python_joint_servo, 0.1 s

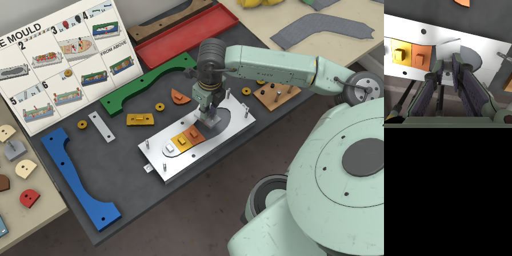R joints 81 110 -74 123 -65 92 33, 588 -96 94, 0 0 -100, 20 -98 0, 16. Torso joints 580. Base. Camera 143 312 1038, 39 -31 -87, -60 -80 2
arm.servo_j([1.421, 1.922, -1.284, 2.144, -1.128, 1.608, 0.578])
arm.gripper.move(0.016)
torso.move(0.580)
base.move(0.000, 0.000, 0.000)

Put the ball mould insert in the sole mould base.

arm.servo_j([1.414, 1.884, -1.275, 2.198, -1.150, 1.616, 0.811])
arm.gripper.move(0.007)
